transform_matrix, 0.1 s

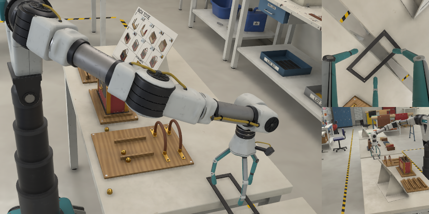R 548 -544 33, -4 -9 -100, -99 -14 5, 122, tips 0 -68 200, 59 33 200, -58 34 199. Base. Camera -138 -1256 909, 41 75 -53, 90 -43 8
matrix: 0.149 -0.988 -0.036 0.548 -0.985 -0.145 -0.092 -0.544 0.086 0.049 -0.995 0.033; gripper: 0.122; thumb: 0.000 -0.068 0.200; index: 0.059 0.033 0.200; middle: -0.058 0.034 0.199
base: 0.000 0.000 0.000

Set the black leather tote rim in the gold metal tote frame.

matrix: 0.293 -0.956 -0.023 0.545 -0.951 -0.288 -0.115 -0.570 0.103 0.055 -0.993 0.032; gripper: 0.123; index: 0.059 0.034 0.200
